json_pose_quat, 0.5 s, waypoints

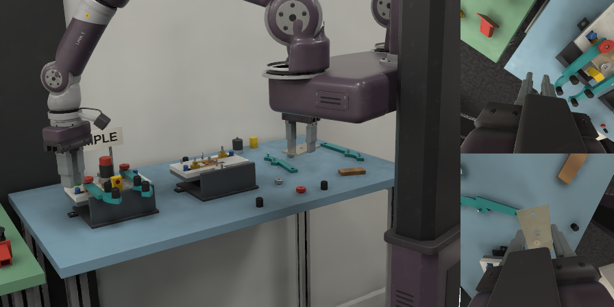R 334 -158 92, 1 -1 -100, -100 -5 -1, 55. L 444 480 141, 1 1 -100, 28 -96 -1, 21. Base. Camera -671 1072 527, 70 -66 -27, -70 -71 -5
{"right": {"position": [0.334, -0.158, 0.092], "rotation": [0.000, -0.725, 0.689, -0.006], "gripper": 0.055}, "left": {"position": [0.444, 0.480, 0.141], "rotation": [0.006, -0.990, -0.140, -0.004], "gripper": 0.021}, "base": [0.000, 0.000, 0.000]}

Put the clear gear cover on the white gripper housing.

{"right": {"position": [0.412, -0.064, 0.116], "rotation": [0.000, -0.897, 0.441, -0.004], "gripper": 0.045}, "left": {"rotation": [0.005, -0.990, -0.140, -0.003]}}
